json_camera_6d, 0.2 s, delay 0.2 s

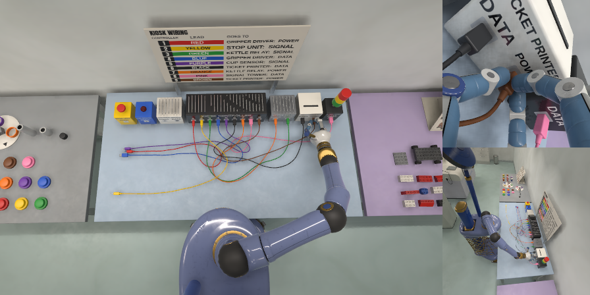R 452 -128 1281, -3 -79 61, 87 -33 -38, 8, tips 0 -16 145, 3 2 140, -13 9 145. Base. Camera 1264, 0 -26 -97
{"arm": {"position": [0.452, -0.128, 1.281], "rotation": [-0.501, -0.512, -0.698, 0.865, -0.327, -0.381], "gripper": 0.008, "thumb": [0.000, -0.016, 0.145], "index": [0.003, 0.002, 0.140], "middle": [-0.013, 0.009, 0.145]}, "base": [0.000, 0.000, 0.000]}

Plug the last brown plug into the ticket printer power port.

{"arm": {"position": [0.407, -0.111, 1.241], "rotation": [-0.509, -0.527, -0.681, 0.860, -0.339, -0.381], "gripper": 0.024, "thumb": [0.000, -0.024, 0.146], "index": [0.018, 0.011, 0.145], "middle": [-0.020, 0.012, 0.146]}, "base": [0.000, 0.000, 0.000]}
